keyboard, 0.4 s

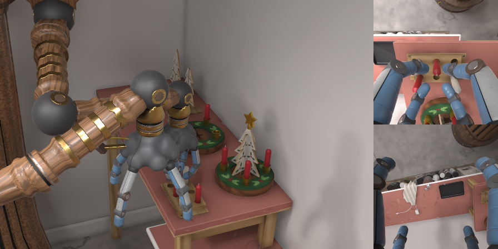R -61 804 1024, 0 100 0, 57 0 82, 195, tips 0 -110 179, 109 0 179, 0 109 179, -109 0 179. L 2 1027 1433, 0 100 0, -92 0 39, 44, tips 0 32 179, 32 0 179, 0 -31 179, -32 1 179. Base. Camera 1147, 2 51 86, 100 -3 0

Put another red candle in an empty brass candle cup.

L> f33 w3
